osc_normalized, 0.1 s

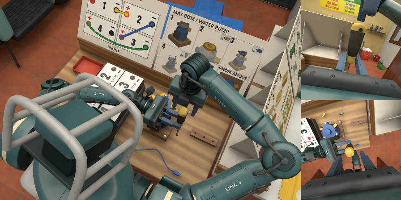R 371 -136 372, -1 0 -100, 0 -100 0, 56. L 375 -133 260, 0 -100 0, -100 0 0, 26. Base. Camera -98 -231 1163, 48 22 -85, 47 -88 3

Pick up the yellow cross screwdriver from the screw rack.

[0.000, 0.000, 0.000, -0.002, -0.006, 0.000, -0.01, 0.000, 0.000, 0.000, 0.000, 0.000, 0.000, 1.00, 0.000, 0.000, 0.000]
